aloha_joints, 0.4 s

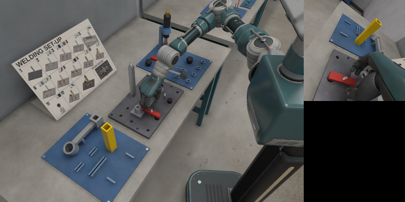R joints 71 78 -89 124 76 -39 0, 432 -187 81, 1 1 -100, 67 75 2, 38, tips 15 20 124, 23 73 126, 7 73 126, -10 40 66, -21 39 59. Torso joints 685. Base. Camera 399 471 860, 3 -65 -76, -100 -6 1
[1.234, 1.357, -1.560, 2.172, 1.323, -0.687, 0.001, 0.40, 0.015, 0.020, 0.124, 0.023, 0.073, 0.126, 0.007, 0.073, 0.126, -0.010, 0.040, 0.066, -0.021, 0.039, 0.059, 0.685, 0.000, 0.000, 0.000]

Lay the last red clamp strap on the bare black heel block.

[1.222, 1.513, -1.497, 2.274, 0.998, -0.807, 0.639, 0.40, 0.015, 0.020, 0.124, 0.023, 0.073, 0.126, 0.007, 0.073, 0.125, -0.010, 0.040, 0.066, -0.021, 0.039, 0.059, 0.685, 0.000, 0.000, 0.000]
